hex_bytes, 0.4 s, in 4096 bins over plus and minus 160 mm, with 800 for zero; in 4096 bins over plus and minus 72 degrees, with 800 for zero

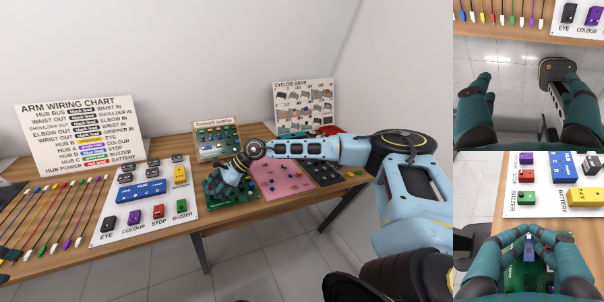R -52 452 325, -66 73 -18, -28 -1 96, 0, tips 19 -7 130, 19 7 130, -19 16 131, -19 -14 131. L -435 311 50, 0 100 0, 94 0 35, 112, tips 19 66 131, 19 -66 131, -19 -66 131, -19 66 131. Base. Camera 1302, 0 63 77, 100 0 0

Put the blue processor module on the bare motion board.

7EE8017BE7F08FB7C6FFF8008008008008008008008008008008008008007FC801800800800000800800800800800800800800800800800800800800800
